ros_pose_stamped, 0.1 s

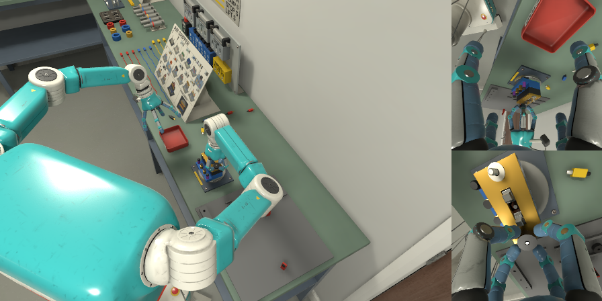R 501 -130 108, -1 0 -100, -29 -96 0, 27, tips 0 -19 120, 21 0 122, 0 21 121, -21 0 122. L 567 137 168, -8 -44 -90, 81 49 -32, 126, tips 0 73 123, 73 0 123, 0 -73 123, -73 0 123. Base. Camera -145 -409 1057, 59 22 -77, 39 -92 3
right_pose: {position: {x: 0.5007, y: -0.1305, z: 0.1077}, orientation: {x: 0.989, y: -0.149, z: -0.003, w: 0.000}}
right_gripper: {position: 0.0268}
right_thumb: {thumb_x: 0.0000, thumb_y: -0.0195, thumb_z: 0.1202}
right_index: {index_x: 0.0211, index_y: 0.0000, index_z: 0.1221}
right_middle: {middle_x: 0.0000, middle_y: 0.0207, middle_z: 0.1214}
right_ring: {ring_x: -0.0211, ring_y: 0.0000, ring_z: 0.1220}
left_pose: {position: {x: 0.5670, y: 0.1368, z: 0.1677}, orientation: {x: 0.454, y: 0.861, z: -0.218, w: 0.066}}
left_gripper: {position: 0.1261}
left_thumb: {thumb_x: 0.0000, thumb_y: 0.0727, thumb_z: 0.1231}
left_index: {index_x: 0.0728, index_y: 0.0000, index_z: 0.1231}
left_middle: {middle_x: 0.0000, middle_y: -0.0728, middle_z: 0.1231}
left_ring: {ring_x: -0.0728, ring_y: 0.0000, ring_z: 0.1231}
base: {forward: 0.0000, left: 0.0000, turn_left: 0.000}

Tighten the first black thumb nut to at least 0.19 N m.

right_pose: {position: {x: 0.5007, y: -0.1308, z: 0.1121}, orientation: {x: 0.996, y: -0.091, z: -0.002, w: -0.001}}
right_gripper: {position: 0.0338}
right_thumb: {thumb_x: 0.0000, thumb_y: -0.0235, thumb_z: 0.1217}
right_index: {index_x: 0.0246, index_y: 0.0000, index_z: 0.1226}
right_middle: {middle_x: 0.0000, middle_y: 0.0247, middle_z: 0.1224}
right_ring: {ring_x: -0.0246, ring_y: 0.0000, ring_z: 0.1225}
left_pose: {position: {x: 0.5671, y: 0.1368, z: 0.1677}, orientation: {x: 0.454, y: 0.862, z: -0.218, w: 0.066}}
base: {forward: 0.0000, left: -0.0001, turn_left: 0.000}
